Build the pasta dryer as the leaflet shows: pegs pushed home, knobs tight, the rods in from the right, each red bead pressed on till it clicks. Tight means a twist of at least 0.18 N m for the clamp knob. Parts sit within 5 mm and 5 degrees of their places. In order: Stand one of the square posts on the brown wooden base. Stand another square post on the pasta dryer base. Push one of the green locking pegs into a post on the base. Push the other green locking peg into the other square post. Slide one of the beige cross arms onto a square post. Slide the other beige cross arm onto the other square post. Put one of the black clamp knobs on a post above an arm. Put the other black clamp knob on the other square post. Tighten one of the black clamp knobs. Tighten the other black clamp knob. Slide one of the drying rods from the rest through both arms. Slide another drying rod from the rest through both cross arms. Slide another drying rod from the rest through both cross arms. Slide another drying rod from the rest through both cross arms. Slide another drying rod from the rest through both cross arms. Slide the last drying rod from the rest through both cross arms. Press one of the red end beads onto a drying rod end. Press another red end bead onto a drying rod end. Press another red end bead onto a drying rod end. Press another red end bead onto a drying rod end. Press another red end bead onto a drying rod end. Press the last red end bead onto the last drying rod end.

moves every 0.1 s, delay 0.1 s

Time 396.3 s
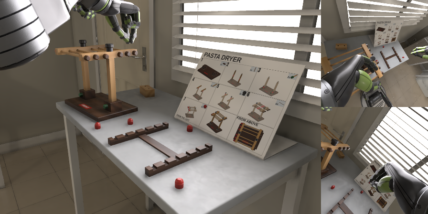C519 R476516446523591535550458576000t515546623i523551626m505549624r490543556l478542551e450504336 L424495518497560420418453468031t514476624i524430625m507430625r490460566l479461559e341497542

R498499501
L498500500
hold
hold
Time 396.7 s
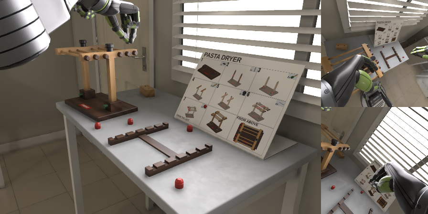C519 R475516446523591535551458576000t515546623i523551626m505549624r490543556l478542551e450504336 L424495518497560420418453468031t514476624i524430625m507430625r490460566l479461559e340497542

hold
B501498497
R498498500 B505493486
B510484472
B514476457
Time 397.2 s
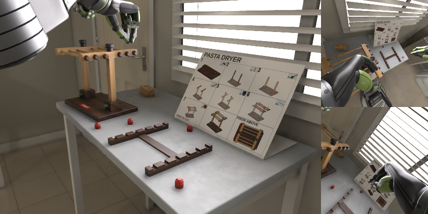C519 R477515442524591534552458574000t515546623i523551626m505549624r490543556l478542551e450504331 L428495516495560420417453470031t514476624i524430625m507430625r490460566l479461559e349497541

B518469445
L503498494501500500500 B521464436
L499498498 B523460430
B523459428
